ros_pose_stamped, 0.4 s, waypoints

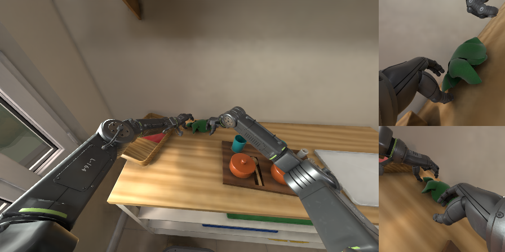R 635 -68 939, -4 25 -97, 97 23 2, 26, tips 12 20 104, 20 58 105, 5 58 105, -8 34 55, -18 33 50. L 745 51 889, 43 -30 -85, -70 48 -53, 54, tips 12 -7 104, 20 -72 105, 5 -73 105, -8 -33 55, -18 -33 50. Base. Head 4 42. Camera 138 6 1418, 74 5 -67, 7 -100 0
right_pose: {position: {x: 0.6346, y: -0.0682, z: 0.9392}, orientation: {x: -0.613, y: -0.780, z: -0.086, w: 0.092}}
right_gripper: {position: 0.0262}
right_thumb: {thumb_x: 0.0120, thumb_y: 0.0196, thumb_z: 0.1043}
right_index: {index_x: 0.0198, index_y: 0.0585, index_z: 0.1050}
right_middle: {middle_x: 0.0052, middle_y: 0.0584, middle_z: 0.1054}
right_ring: {ring_x: -0.0083, ring_y: 0.0341, ring_z: 0.0555}
right_little: {little_x: -0.0181, little_y: 0.0328, little_z: 0.0500}
left_pose: {position: {x: 0.7448, y: 0.0508, z: 0.8891}, orientation: {x: -0.446, y: 0.852, z: -0.244, w: 0.126}}
left_gripper: {position: 0.0535}
left_thumb: {thumb_x: 0.0121, thumb_y: -0.0066, thumb_z: 0.1041}
left_index: {index_x: 0.0202, index_y: -0.0725, index_z: 0.1050}
left_middle: {middle_x: 0.0051, middle_y: -0.0728, middle_z: 0.1052}
left_ring: {ring_x: -0.0082, ring_y: -0.0334, ring_z: 0.0554}
left_little: {little_x: -0.0177, little_y: -0.0325, little_z: 0.0502}
base: {forward: 0.0000, left: 0.0000, turn_left: 0.000}
head: {pan: 0.070, tilt: 0.732}

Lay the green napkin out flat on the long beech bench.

right_pose: {position: {x: 0.6349, y: -0.0682, z: 0.9388}, orientation: {x: -0.613, y: -0.780, z: -0.086, w: 0.093}}
right_gripper: {position: 0.0263}
right_thumb: {thumb_x: 0.0121, thumb_y: 0.0194, thumb_z: 0.1044}
right_index: {index_x: 0.0198, index_y: 0.0585, index_z: 0.1049}
right_middle: {middle_x: 0.0052, middle_y: 0.0586, middle_z: 0.1054}
right_ring: {ring_x: -0.0083, ring_y: 0.0342, ring_z: 0.0561}
right_little: {little_x: -0.0179, little_y: 0.0328, little_z: 0.0506}
left_pose: {position: {x: 0.7606, y: 0.0406, z: 0.8871}, orientation: {x: -0.446, y: 0.851, z: -0.244, w: 0.127}}
left_gripper: {position: 0.0553}
left_thumb: {thumb_x: 0.0133, thumb_y: -0.0049, thumb_z: 0.1050}
left_index: {index_x: 0.0201, index_y: -0.0727, index_z: 0.1050}
left_middle: {middle_x: 0.0051, middle_y: -0.0730, middle_z: 0.1053}
left_little: {little_x: -0.0176, little_y: -0.0324, little_z: 0.0501}
base: {forward: -0.0001, left: 0.0000, turn_left: 0.000}
